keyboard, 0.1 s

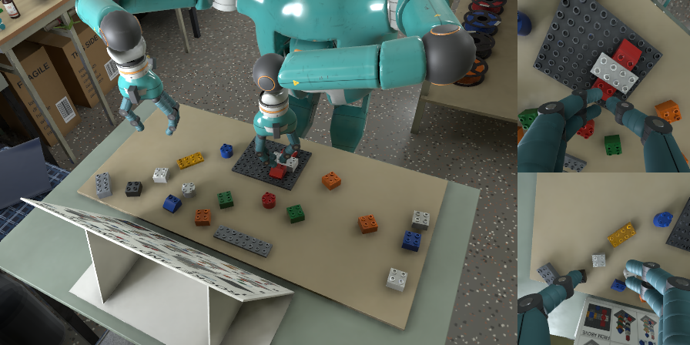R -286 625 713, 0 100 0, 99 0 -12, 54, tips 0 -36 146, 12 35 146, -12 35 146. L -15 712 673, 0 100 0, 100 0 6, 4, tips 0 11 146, 12 -10 147, -12 -10 147. Base. Camera 784, -6 75 66, 100 8 0

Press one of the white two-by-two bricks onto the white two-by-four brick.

R> a1 f2 s1 L> d2 r4 s1 index 0 -1 0
